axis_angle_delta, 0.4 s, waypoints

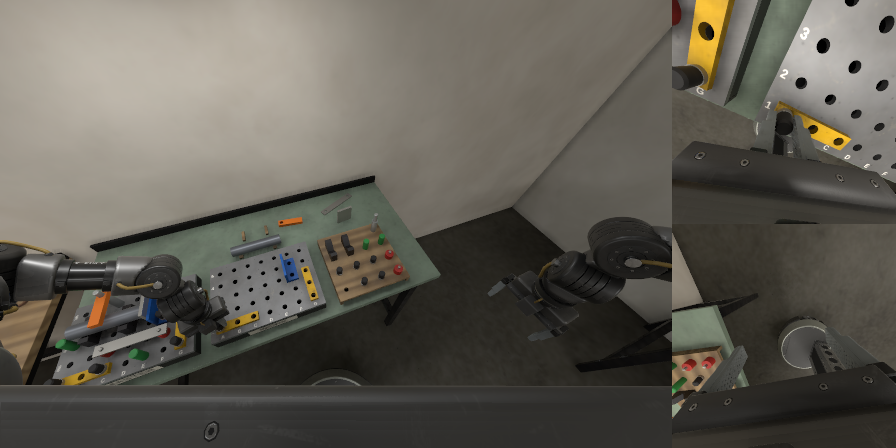R 309 -450 227, 0 0 -100, -91 -42 0, 110. L 314 361 84, 0 0 -100, 58 -82 0, 22. Base. Head 0 51. Camera 126 0 813, 63 0 -78, 0 -100 0

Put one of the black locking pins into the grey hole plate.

right position: 0.0 0.0 0.0
left position: -0.1 0.0 -0.3; rotation: 0.48 -0.74 0.48 0.1; gripper: 3.2
base: 0.0 0.0 0.0
